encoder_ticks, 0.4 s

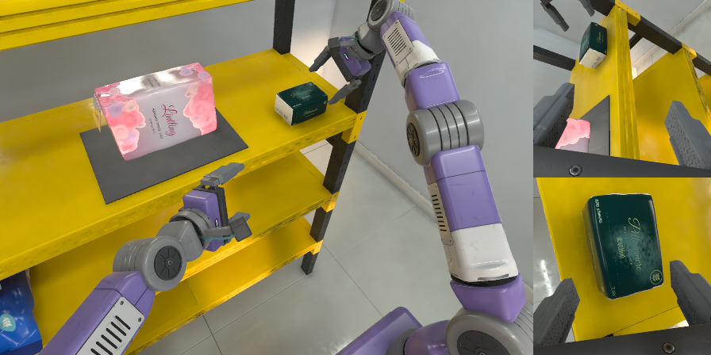R joints -2 49 -50 35 45 80 57, 648 -331 1249, 43 26 -86, 89 1 45, 94. L joints 70 45 92 127 -30 15 72, 446 43 1241, 45 -82 -36, -43 15 -89, 94. Torso joints 322. Camera 116 208 1709, 54 -37 -75, -53 -84 4
2030,2605,1483,2443,2555,2963,2692,94,2850,2559,3098,3491,1703,2222,2872,94,322

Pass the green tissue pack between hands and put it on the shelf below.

2029,2624,1491,2454,2557,2934,2688,94,2849,2560,3097,3490,1703,2222,2871,94,322
